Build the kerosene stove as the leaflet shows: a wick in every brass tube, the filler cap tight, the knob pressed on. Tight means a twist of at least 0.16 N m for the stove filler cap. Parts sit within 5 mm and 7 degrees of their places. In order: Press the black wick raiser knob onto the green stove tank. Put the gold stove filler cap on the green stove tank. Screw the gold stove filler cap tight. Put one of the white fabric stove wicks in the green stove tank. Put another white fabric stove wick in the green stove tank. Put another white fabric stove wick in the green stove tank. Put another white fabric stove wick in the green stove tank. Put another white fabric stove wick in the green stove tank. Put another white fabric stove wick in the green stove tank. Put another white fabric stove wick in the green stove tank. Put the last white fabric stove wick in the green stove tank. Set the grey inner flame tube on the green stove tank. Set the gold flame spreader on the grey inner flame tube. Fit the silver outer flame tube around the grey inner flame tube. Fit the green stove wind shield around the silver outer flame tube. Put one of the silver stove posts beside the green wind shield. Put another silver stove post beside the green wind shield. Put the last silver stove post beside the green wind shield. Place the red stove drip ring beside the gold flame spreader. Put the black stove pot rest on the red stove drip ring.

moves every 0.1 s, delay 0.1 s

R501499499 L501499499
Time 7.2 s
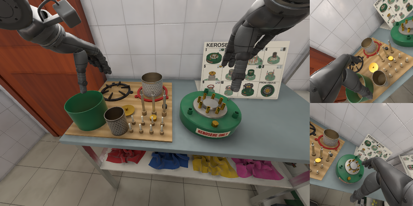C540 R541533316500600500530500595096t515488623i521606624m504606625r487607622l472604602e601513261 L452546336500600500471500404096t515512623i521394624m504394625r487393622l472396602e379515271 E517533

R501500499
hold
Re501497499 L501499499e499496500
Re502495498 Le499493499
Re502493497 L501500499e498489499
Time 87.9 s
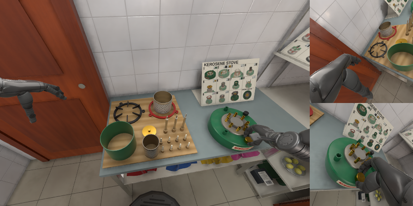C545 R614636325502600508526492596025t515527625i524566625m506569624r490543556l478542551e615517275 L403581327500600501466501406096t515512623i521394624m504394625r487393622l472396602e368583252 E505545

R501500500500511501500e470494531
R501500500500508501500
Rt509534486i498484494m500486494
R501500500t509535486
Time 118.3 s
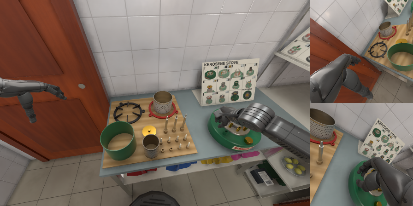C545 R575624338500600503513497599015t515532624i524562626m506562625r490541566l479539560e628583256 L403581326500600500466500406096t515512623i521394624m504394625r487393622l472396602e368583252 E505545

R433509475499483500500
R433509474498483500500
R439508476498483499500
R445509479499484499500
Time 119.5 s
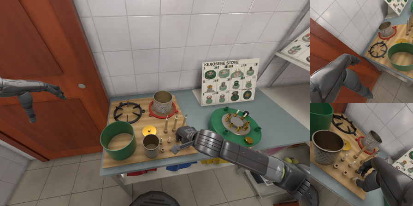C545 R531638321501600500474500597015t515532624i524562626m506562625r490541566l479539560e611603269 L403581326500600501466500406096t515512623i521394624m504394625r487393622l472396602e368583252 E505545

hold
hold
hold
R503500501
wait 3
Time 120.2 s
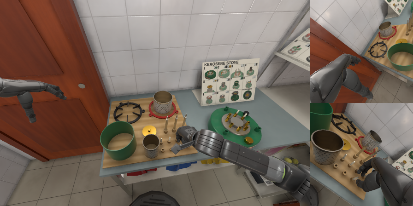C545 R532638321501600500475500597015t515532624i524562626m506562625r490541566l479539560e611603269 L403581326500600500466501406096t515512623i521394624m504394625r487393622l472396602e368583252 E505545

R501504500500500501500
R501509501500500502500
R501513501e502500495
R501512500
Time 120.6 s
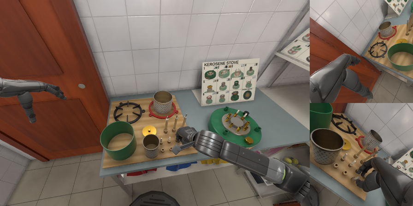C545 R532640321500600500474500597015t515532624i524562626m506562625r490541566l479539560e611603268 L403581326500600500466501406096t515512623i521394624m504394625r487393622l472396602e368583252 E505545

R501507500
Rt500502500i500496500m500498500
Rt500504500i500494500m500495500
R501500500i500494500
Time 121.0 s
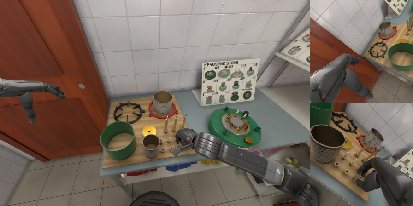C545 R532644322499600500475500597013t515533624i524560626m506561625r490541566l479539560e611603267 L403581326500600501466500406096t515512623i521394624m504394625r487393622l472396602e368584252 E505545

Rt500504500i500494499m500495500
Rt500504500i500494499m500495500
Rt500504500i500495500m500495500
Rt500504500m500495500
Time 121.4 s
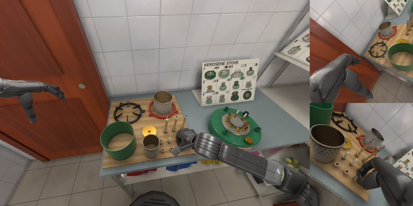C545 R532644322499600500475500597001t515537624i524553625m506555625r490541566l479539560e611603267 L403581326500600500466500406096t515512623i521394624m504394625r487393622l472396602e368584252 E505545

Rt500502499i499500499m500499499
R501498500t500505498i499499499m500498498r500500497l500500498
R502488500
R503475501t500506499i499497500m499496499l501500497
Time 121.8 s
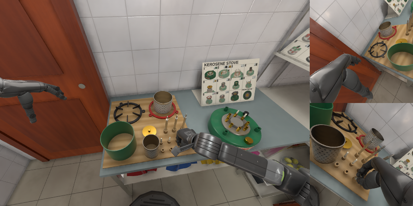C545 R532644321499600500475500597000t515538624i524552625m507554625r490541565l479539559e611603267 L403581326500600501466501406096t515512623i521394624m504394625r487393622l472396602e368584252 E505545

R508464504t500506499i499496499r500500497
R515461508500501500500l500500498
R528466515500506500500r499500497l500500498
R540474522500512500500t500504498i500498499r499501498l500501498
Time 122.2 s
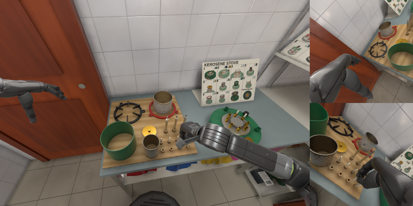C545 R535631323499600500475499597000t515539624i524551625m506553626r491540561l479539556e613599270 L403581326500600501466501406096t515512623i521394624m504394625r487393622l472396602e368584252 E505545

R553481528499515500500m500498499
R560483532499516500500
R565483534500517500500t500504499e521474487
R565483535501517500500
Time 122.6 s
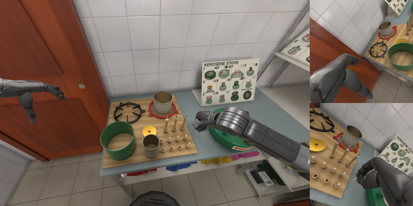C545 R554623334499600500494500600000t515540624i524551625m506553626r490541560l479540554e620591267 L403581326500600501466501406096t515512623i521394624m504394625r487393622l472396602e368584252 E505545

R566482536501517500500
R565483535500517500500t500505499m500497499
R565483535500517500500i499498499m500497498
R564483534500516499500t500506498r500501499l500500499
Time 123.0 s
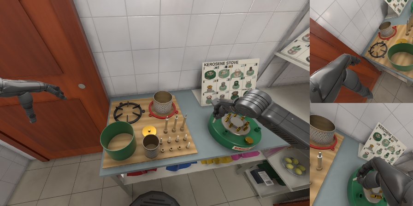C545 R576617346499600500514500599000t515540624i524551625m506553626r490541560l479540554e626583264 L403581326500600501466501406096t515512623i521394624m504394625r487393622l472396602e368584252 E505545

R559485532500515499500i499497499m500496498
R552487528500514499500
R539496521501511500500
R527505514501507499500
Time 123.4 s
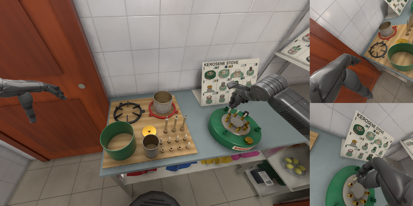C545 R600611359499600500536501593000t516540624i524551625m506553625r490542559l478540553e626580266 L403581326500600501466500406096t515512623i521394624m504394625r487393622l472396602e368583252 E505545

R515515508501504499500
R507519503
R502515501
hold
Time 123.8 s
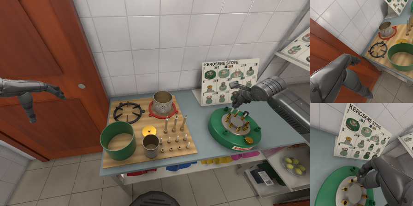C545 R606617362500600500540500592000t516540624i524551625m506553625r490542559l478540553e625581267 L403581326500600500466500406096t515512623i521394624m504394625r487393622l472396602e368583252 E505545

hold
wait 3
R500499499
R499499499
hold
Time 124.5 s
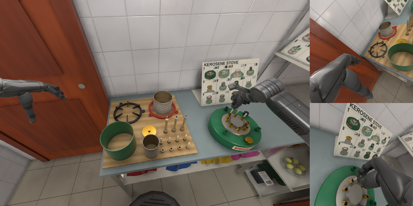C545 R606618362500600501540499592000t516540624i524550625m506553625r490542559l478540553e625582266 L403581326500600500466500406096t515512623i521394624m504394625r487393622l472396602e368583252 E505545

hold
hold
R500500499
R500501497503500499500
R499503495505500497500e506498489
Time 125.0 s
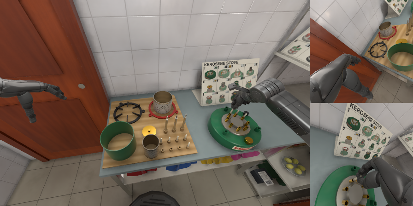C545 R605618362500600501540499592000t516540624i524550625m506553625r490542559l478540553e625582266 L403581326500600500466500406096t515512623i521394624m504394625r487393622l472396602e368583252 E505545

R499504495506500497500
R499505497504500498500
R500505499
R500506500
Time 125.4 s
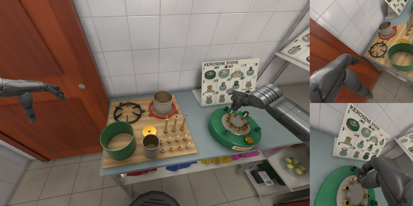C545 R605619361503600507540492591000t516540624i524550625m506553625r490542559l478540553e626581263 L403581326500600500466500406096t515512623i521394624m504394625r487393622l472396602e368583252 E505545

R500506500
R500507500
R500506499
R500506499
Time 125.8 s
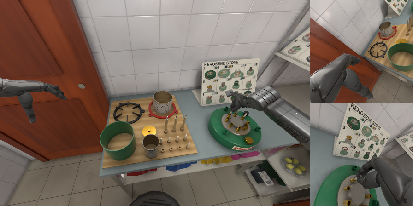C545 R605622361503600507540492591000t516540624i524550625m506553625r490542559l478540553e626582263 L403581326500600500466500406096t515512623i521394624m504394625r487393622l472396602e368583252 E505545

R501506500
R500506500
R500506500
R500506499
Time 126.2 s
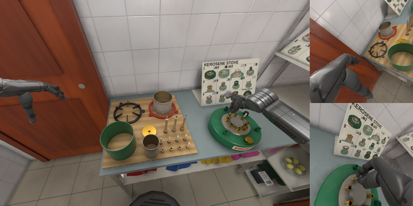C545 R605624361503600507540492591000t516540624i524550625m506553625r490542559l478540553e626583263 L403581326500600500466500406096t515512623i521394624m504394625r487393622l472396602e368583252 E505545

R501506499
R501505500
hold
R500501500
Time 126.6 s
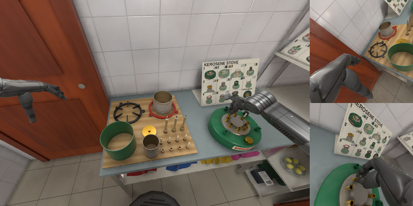C545 R605627361503600507540492591000t516540624i524550625m506552625r490542559l478540553e626584262 L403581326500600500466500406096t515512623i521394624m504394625r487393622l472396602e368583252 E505545

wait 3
Ri499498499r500500499l500501499
Rt500502499i500501500m500500499r500499501l500500501
Rt500496500i500507501m500505500r500498503l501499504
Rt499492500i501510500m500509500r500498504l500499503
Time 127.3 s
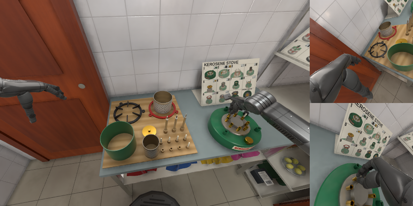C545 R605627361503600507540492591000t516540624i524551625m506553625r490542558l478541553e626584262 L403581326500600500466500406096t515512623i521394624m504394625r487393622l472396602e368583252 E505545

Rt499492501i500510500m501508500r500498504
Ri500508500m501507501r500499503l500500502
Ri500503500m500502500r500500502
Ri499500500r500501502
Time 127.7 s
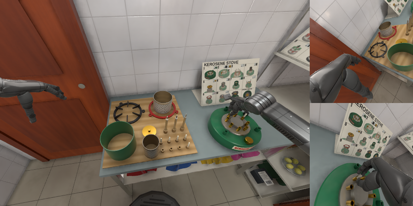C545 R605627361503600507540492591014t515533624i524562625m507562625r490539564l478540557e626584262 L403581326500600500466500406096t515512623i521394624m504394625r487393622l472396602e368583252 E505545

R500497500i500499500m500499500l501500502
R500487499i500499500
R498477498500499500500r500500501
R493474495500498500500
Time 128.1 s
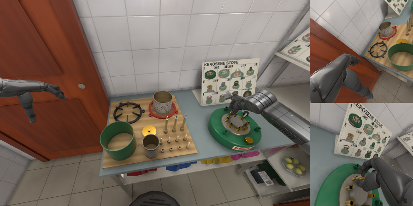C545 R605624361503600507540492591015t515532625i524562625m506562625r490540566l479539559e626584262 L403581326500600500466500406096t515512623i521394624m504394625r487393622l472396602e368583252 E505545

R485481490500496500500
R472492483499492500500
R460502476498488500500
R448510469497484500500
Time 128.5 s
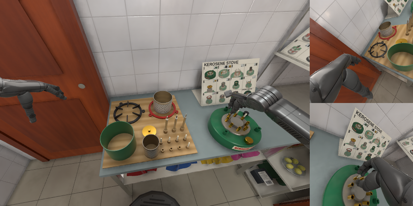C545 R598618357503600507533492594015t515532625i524562625m507562625r490540566l479540560e627582262 L403581326500600500466500406096t515512623i521394624m504394625r487393622l472396602e368583252 E505545

R442512464497482501500
R438513462497482501500e499506497
R437513462497482501500
R436513462498481501500
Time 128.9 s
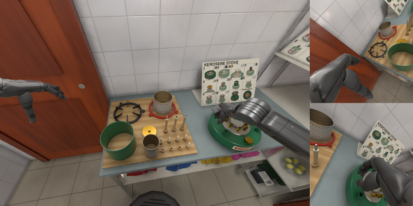C545 R579622345502600504514496599015t515532625i524562625m507562625r490540566l479540560e627584259 L403581326500600500466500406096t515512623i521394624m504394625r487393622l472396602e368583252 E505545

R437513463497481501500
R441513464497482501500
R447512468497484501500
R459515475498488501500
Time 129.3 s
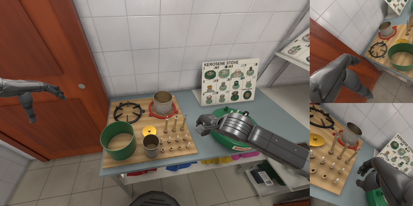C545 R553628329500600501488499599015t515532625i524562625m507562625r490540566l479540560e623590262 L403581326500600500466500406096t515512623i521394624m504394625r487393622l472396602e368583252 E505545

R472519483499492500500
R486523491499496500500
R495524496
R500516499
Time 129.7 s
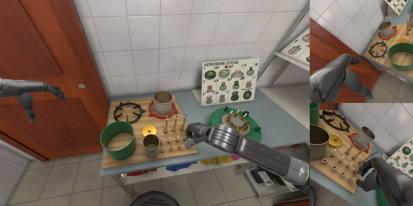C545 R543635323500600499478501598015t515532625i524562625m507562625r490540566l479540560e619596264 L403581326500600501466500406096t515512623i521394624m504394625r487393622l472396602e368583252 E505545

hold
hold
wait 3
R502500501
hold
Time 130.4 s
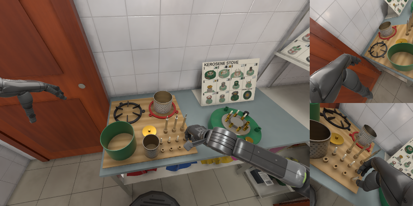C545 R543638323500600499478501598015t515532625i524562625m507562625r490540566l479540560e618598263 L403581326500600501466501406096t515512623i521394624m504394625r487393622l472396602e368583252 E505545

hold
hold
R500504501501500500500e501499500
R500509501
R500513501
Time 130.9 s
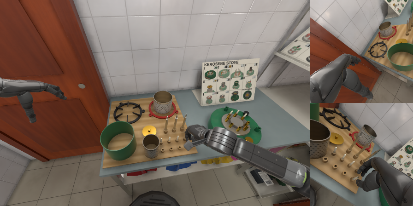C545 R543639323500600500478500598015t515532625i524562625m507562625r490540566l479540560e618598263 L403581326500600501466501406096t515512623i521394624m504394625r487393622l472396602e368583252 E505545

R501511501
R501507500
R501503500t500504500i500498500m500497500
Rt500506500i500496500m500495500
